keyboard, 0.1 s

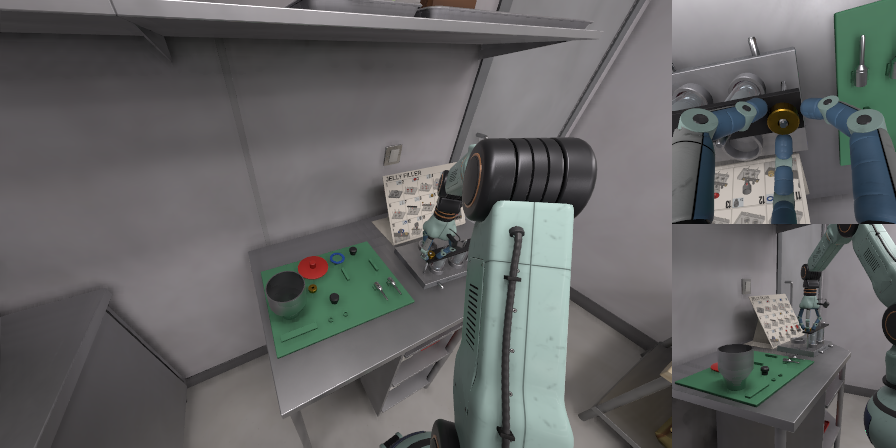R 318 528 543, 0 100 0, -94 0 35, 36, tips 0 -26 147, 22 13 146, -23 13 147. Base. Camera 665, 0 60 80, 100 0 0

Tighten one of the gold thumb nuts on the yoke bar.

> q11 x1
